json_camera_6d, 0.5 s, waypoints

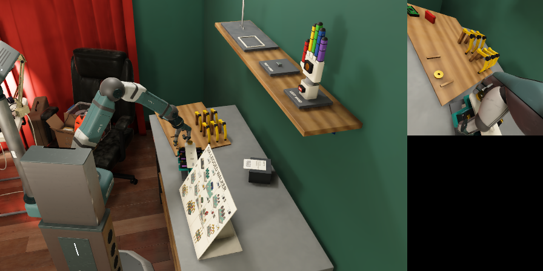R -114 35 1915, -14 87 48, 75 -22 62, 46, tips 15 2 124, 18 84 126, 7 43 74. Base. Camera 1258, 0 -81 -58
{"arm": {"position": [-0.114, 0.035, 1.915], "rotation": [-0.641, -0.445, 0.625, 0.755, -0.218, 0.619], "gripper": 0.046, "thumb": [0.015, 0.002, 0.124], "index": [0.018, 0.084, 0.126], "middle": [0.007, 0.043, 0.074]}, "base": [0.000, 0.000, 0.000]}

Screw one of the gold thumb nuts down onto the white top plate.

{"arm": {"position": [-0.101, 0.038, 1.911], "rotation": [-0.635, -0.450, 0.628, 0.761, -0.224, 0.609], "gripper": 0.055, "thumb": [0.015, 0.002, 0.124], "index": [0.013, 0.102, 0.123], "middle": [0.007, 0.043, 0.074]}, "base": [0.000, 0.000, -0.001]}
